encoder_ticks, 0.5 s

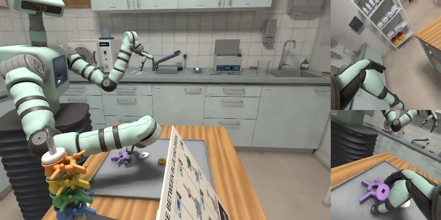R joints 25 50 -6 79 145 -138 -11, 385 -365 875, -39 5 -92, 12 99 0, 60, tips 13 2 105, 17 75 105, 4 75 105. L joints 64 -14 24 108 43 -160 55, 535 167 1108, 0 0 -100, -100 0 0, 81, tips 13 10 103, 18 -89 104, 3 -90 105. Torso joints 272. Base. Camera 417 -988 1305, 17 91 -37, 98 -19 -1
2334,2619,1985,2944,3703,479,1921,60,13,2,105,17,75,105,4,75,105,2779,1884,2326,3276,2542,226,2677,81,13,10,103,18,-89,104,3,-90,105,272,0,0,2048

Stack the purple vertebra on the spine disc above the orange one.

2337,2617,1981,2937,3703,475,1918,55,13,6,104,17,71,105,4,72,105,2779,1884,2326,3276,2542,226,2677,81,13,10,103,18,-89,104,3,-90,105,272,0,0,2048
